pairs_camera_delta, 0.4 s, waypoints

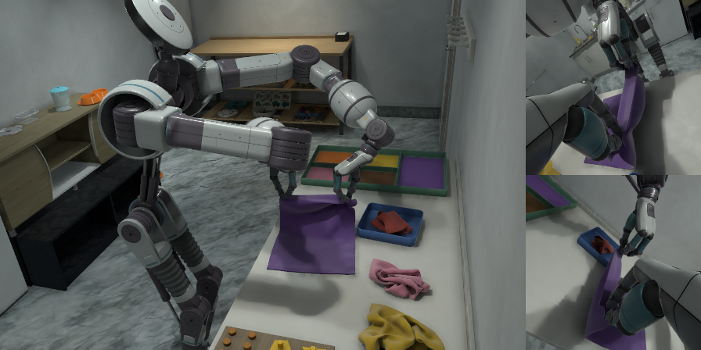R 75 64 1777, 5 94 33, 93 8 -37, 0, tips 23 51 152, 30 73 155, 5 68 154. L 302 74 1719, 5 95 32, 95 -14 28, 0, tips 23 -50 152, 31 -72 155, 5 -67 154. Base. Camera 1024, -7 -89 -45

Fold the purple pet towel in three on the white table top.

R: position x=-13 y=-20 z=-58 rotation rx=-7.2 ry=-0.4 rz=+1.9 thumb thumb_x=+3 thumb_y=+26 thumb_z=-11 index index_x=+0 index_y=-24 index_z=-10 middle middle_x=+1 middle_y=-7 middle_z=-3 | L: position x=-11 y=-20 z=-56 rotation rx=-6.5 ry=-0.1 rz=+1.3 thumb thumb_x=+3 thumb_y=-27 thumb_z=-12 index index_x=-2 index_y=+23 index_z=-10 middle middle_x=+1 middle_y=+8 middle_z=-4
